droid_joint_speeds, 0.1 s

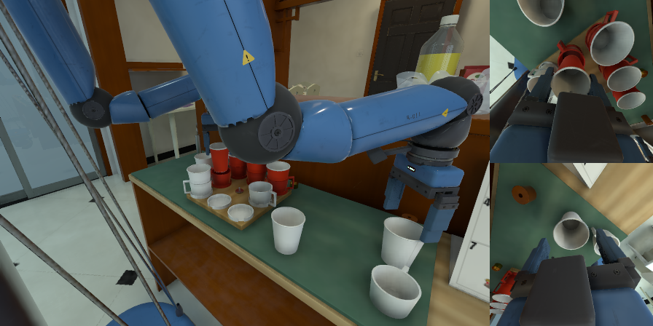R joints 29 16 82 0 -98 15, 478 -438 121, 0 0 -100, -70 -71 0, 92. L joints -19 6 101 0 -107 64, 450 90 152, 0 0 -100, 71 -70 0, 66. Torso joints 711. Base. Camera -3 -444 393, 68 63 -38, 67 -74 -2

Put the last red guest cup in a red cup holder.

[-0.02, 0.03, -0.35, 0.00, 0.31, 0.02, 0.02, 0.01, -0.03, -0.23, 0.00, 0.26, -0.01, 0.30, 0.000, 0.000, 0.000, 0.00]
